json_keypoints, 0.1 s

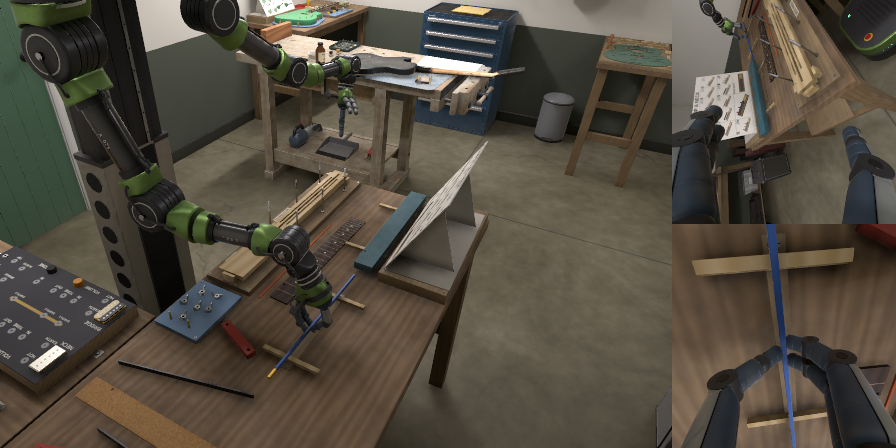R 612 -138 902, -8 0 -100, -100 -1 8, 1, tips 0 -9 144, 12 9 146, -12 9 147. L 262 715 1049, 47 -71 -52, -47 30 -83, 126, tips 0 75 145, 12 -74 147, -12 -74 147. Base. Camera 1050 -846 1787, -38 73 -57, 88 48 2
{"right": {"points": [621.9, -137.7, 1021.2, 622.1, -137.6, 900.7, 601.5, -137.8, 902.5], "thumb": [0.0, -9.1, 144.3], "index": [11.5, 8.6, 146.3], "middle": [-11.5, 8.7, 146.7]}, "left": {"points": [205.9, 800.3, 1111.3, 227.3, 736.4, 988.0, 296.3, 692.8, 1109.2], "thumb": [0.0, 75.2, 145.4], "index": [11.5, -74.1, 146.5], "middle": [-11.5, -74.1, 146.5]}, "base": [0.0, 0.0, 0.000]}

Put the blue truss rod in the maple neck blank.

{"right": {"points": [613.0, -134.6, 1040.5, 612.9, -134.7, 920.1, 593.0, -134.6, 921.8], "thumb": [0.0, 3.6, 138.5], "index": [11.5, -2.2, 141.7], "middle": [-11.5, -2.4, 142.1]}, "left": {"points": [205.7, 800.4, 1111.3, 227.2, 736.4, 988.1, 296.1, 692.8, 1109.3]}, "base": [0.1, -0.1, 0.000]}
